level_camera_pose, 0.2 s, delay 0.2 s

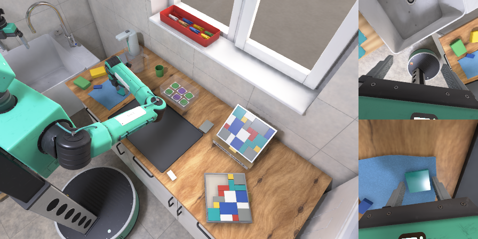R -349 1041 919, 1 100 -1, 85 -1 -52, 61. L -855 762 976, 0 100 0, 100 0 9, 110. Base. Camera 1065, 0 83 56, 100 0 0
R413760480501600499585499448061 L286691494500600500600500509110 B500500500

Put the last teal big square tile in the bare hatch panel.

R413761480501600499585499448061 L286690494
